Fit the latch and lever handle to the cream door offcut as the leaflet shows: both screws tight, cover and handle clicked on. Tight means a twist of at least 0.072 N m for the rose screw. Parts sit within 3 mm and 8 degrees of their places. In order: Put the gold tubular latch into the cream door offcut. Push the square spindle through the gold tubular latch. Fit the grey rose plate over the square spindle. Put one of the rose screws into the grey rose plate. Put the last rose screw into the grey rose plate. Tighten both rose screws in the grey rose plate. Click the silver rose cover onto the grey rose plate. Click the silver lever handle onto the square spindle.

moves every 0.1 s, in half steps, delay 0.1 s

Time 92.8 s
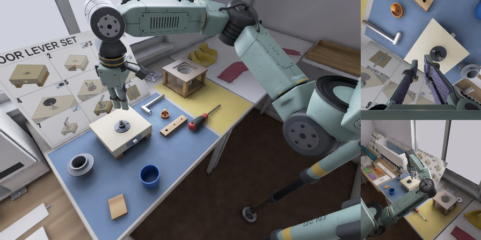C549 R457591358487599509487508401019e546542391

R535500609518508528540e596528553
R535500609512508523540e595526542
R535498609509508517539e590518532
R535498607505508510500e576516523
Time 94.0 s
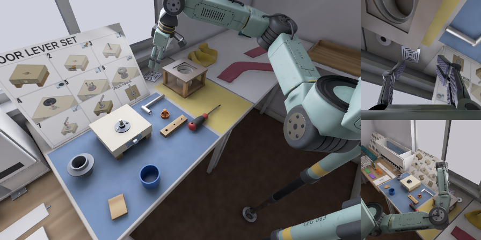C549 R480591426476596517468509406074e582553404

R536504599480508472500e440486493
R532506589477508468500e417484485
R531514583482508474500e419496487
R529526581489508483500e433510490
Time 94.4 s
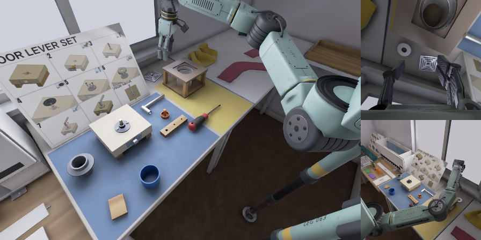C549 R487592444495600503464501407074e572551403

R524550568497506492500e464524497
R519570556500504496500e484534503
R509570533
R503554514
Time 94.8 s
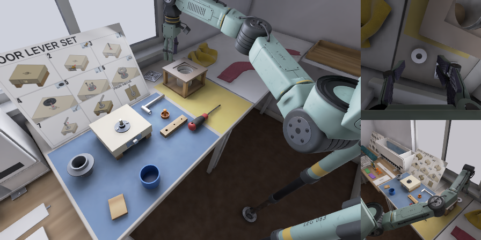C549 R492604457500600499461499408074e562555402

R500532504
R500512502502502500500
hold
hold
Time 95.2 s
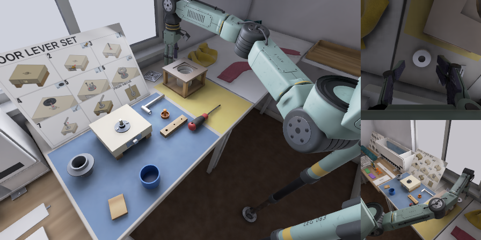C549 R492609458500600500460500408074e563559403

hold
R498514498
R496530498
R496542498
R498540500
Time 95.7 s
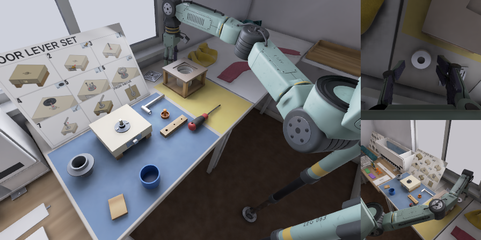C549 R491614458500600500460500408074e563562403

R500534500
R500526500500498500500
R500514500
R500506500
